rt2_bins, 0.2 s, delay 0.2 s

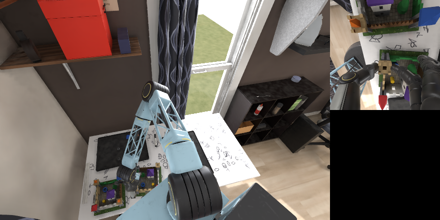R 389 113 114, -2 -2 -100, 83 -55 0, 28, tips 0 -28 176, 30 95 176, 0 24 178, -30 95 176. Base. Camera 4 154 1229, 55 -43 -72, -62 -79 0

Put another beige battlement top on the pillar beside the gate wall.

0 128 128 126 128 128 128 232 128 128 128 128 128 128 128 128 128 128 128 128 128 128 128
